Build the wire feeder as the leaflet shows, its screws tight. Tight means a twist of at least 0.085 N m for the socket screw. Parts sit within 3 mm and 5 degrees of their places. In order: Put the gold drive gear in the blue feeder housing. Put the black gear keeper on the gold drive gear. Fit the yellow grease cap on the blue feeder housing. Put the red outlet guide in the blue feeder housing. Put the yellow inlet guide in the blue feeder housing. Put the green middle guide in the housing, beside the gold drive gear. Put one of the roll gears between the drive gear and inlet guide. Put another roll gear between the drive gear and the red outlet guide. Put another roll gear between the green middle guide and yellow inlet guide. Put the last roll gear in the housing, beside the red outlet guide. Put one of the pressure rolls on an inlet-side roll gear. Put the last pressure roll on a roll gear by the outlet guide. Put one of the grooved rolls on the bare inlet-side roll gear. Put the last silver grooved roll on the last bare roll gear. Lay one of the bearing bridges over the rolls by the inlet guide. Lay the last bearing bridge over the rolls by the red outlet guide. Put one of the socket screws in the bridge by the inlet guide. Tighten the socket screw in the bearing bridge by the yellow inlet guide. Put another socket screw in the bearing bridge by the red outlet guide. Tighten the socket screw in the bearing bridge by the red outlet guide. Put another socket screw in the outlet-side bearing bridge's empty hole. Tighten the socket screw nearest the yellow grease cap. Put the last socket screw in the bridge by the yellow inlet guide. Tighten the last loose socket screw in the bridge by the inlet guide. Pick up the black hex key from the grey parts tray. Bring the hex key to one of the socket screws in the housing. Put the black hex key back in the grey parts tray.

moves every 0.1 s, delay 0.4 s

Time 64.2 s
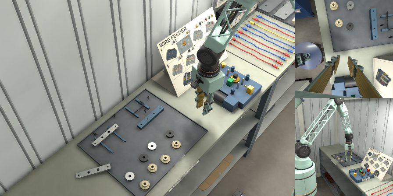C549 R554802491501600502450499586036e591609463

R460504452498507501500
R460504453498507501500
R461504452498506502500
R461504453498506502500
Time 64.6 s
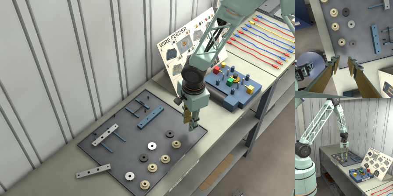C549 R537804470501600502460499591036e579611448

R460504453498507502500
R460505453498507502500
R461504453498507502500
R461503453498507501500
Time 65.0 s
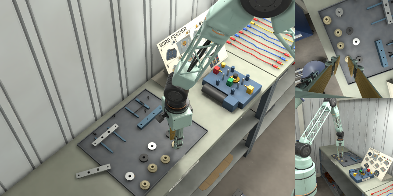C549 R521805449502600502469499595036e569615433

R464504457498506501500
R469506463498505502500
R479511475498504502500
R488516487
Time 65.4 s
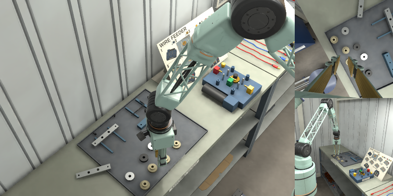C549 R504807428501600502480499598036e561620418

R495513496
R499508499
hold
hold
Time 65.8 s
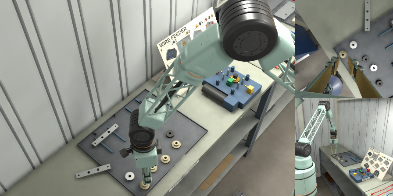C549 R491810412502600501488499599036e554626408

hold
hold
hold
R500508501
